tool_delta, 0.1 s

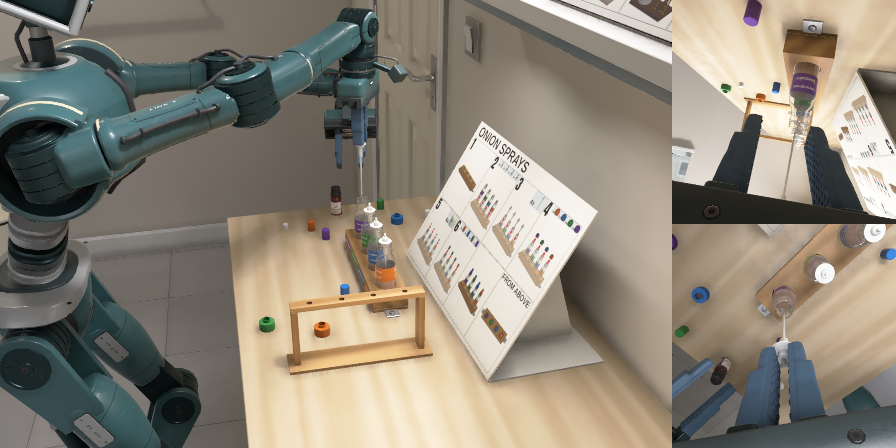R 26 482 1365, 0 100 0, -34 0 -94, 9. L 6 577 1484, -4 58 -81, 100 0 -5, 34. Base. Camera 1575, -2 44 90, 100 4 0

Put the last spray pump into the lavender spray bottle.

R501500526500500500491 B500500500
